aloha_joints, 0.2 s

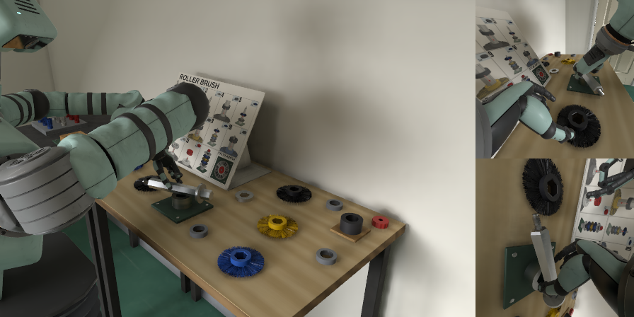R joints 117 16 -96 89 110 -111 91, 489 33 56, -3 -68 -73, 85 37 -37, 29, tips 12 11 105, 13 67 106, 6 37 63. L joints 68 69 -54 82 156 -79 0, 534 211 71, -49 -41 -77, -64 77 0, 41, tips 13 -3 104, 13 -76 105, 5 -37 62. Torso joints 155. Base. Camera -31 -766 537, 63 67 -39, 73 -68 0
[1.189, 1.203, -0.946, 1.435, 2.718, -1.370, -0.002, 0.51, 0.013, -0.003, 0.104, 0.013, -0.076, 0.105, 0.005, -0.037, 0.062, 2.043, 0.285, -1.667, 1.545, 1.927, -1.938, 1.594, 0.36, 0.012, 0.011, 0.105, 0.013, 0.067, 0.106, 0.006, 0.037, 0.063, 0.155, 0.000, 0.000, 0.000]

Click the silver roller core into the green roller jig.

[1.189, 1.203, -0.946, 1.435, 2.717, -1.371, -0.001, 0.51, 0.013, -0.003, 0.104, 0.013, -0.076, 0.105, 0.005, -0.037, 0.063, 2.038, 0.288, -1.671, 1.550, 1.922, -1.935, 1.596, 0.35, 0.012, 0.011, 0.105, 0.013, 0.068, 0.106, 0.006, 0.037, 0.062, 0.155, 0.000, 0.000, 0.000]
